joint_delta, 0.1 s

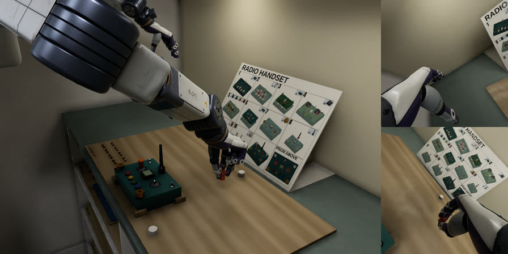R joints 42 76 -78 98 53 -22 27, 490 -406 84, 1 0 -100, 97 26 1, 7, tips 15 34 124, 23 55 125, 6 57 125, -9 40 59, -21 39 53. L joints 94 37 -107 90 -122 56 -114, 665 167 268, 0 0 -100, -100 1 0, 96, tips 15 12 123, 21 -106 124, 4 -106 125, -13 -106 122, -28 -104 102. Torso joints 886. Base. Camera 21 -934 509, 53 75 -39, 82 -58 0

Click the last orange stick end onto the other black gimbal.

R418571541666288460724493t501509497i499497499m501496498r500500499l500501499 L500499500499500500499500t500500500i500500500 B500500500
